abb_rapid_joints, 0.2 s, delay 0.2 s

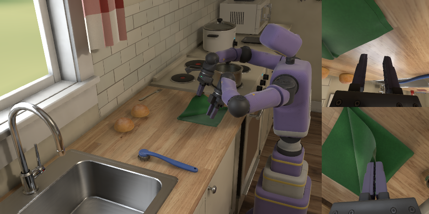R joints 108 2 -89 69 -88 75 -157, 443 96 96, 26 27 -93, 71 -71 0, 1. L joints 98 63 -83 132 71 -106 110, 340 223 58, 31 31 -90, -70 71 0, 25. Torso joints 317. Camera -70 1493 759, 42 -79 -44, -90 -44 -5
T_ROB_R: MoveAbsJ [108.3,2.1,-89.3,68.7,-87.6,74.8,-157.0], vmax, fine, tool0;
T_ROB_R: g_MoveTo 1.4;
T_ROB_L: MoveAbsJ [97.6,62.7,-82.6,132.3,71.4,-105.9,109.5], vmax, fine, tool0;
T_ROB_L: g_MoveTo 25.1;
Set_torso [316.6];

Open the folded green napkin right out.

T_ROB_R: MoveAbsJ [108.0,2.6,-89.5,67.8,-87.7,74.8,-157.3], vmax, fine, tool0;
T_ROB_R: g_MoveTo 0.0;
T_ROB_L: MoveAbsJ [96.7,60.7,-82.8,135.2,72.2,-107.1,114.6], vmax, fine, tool0;
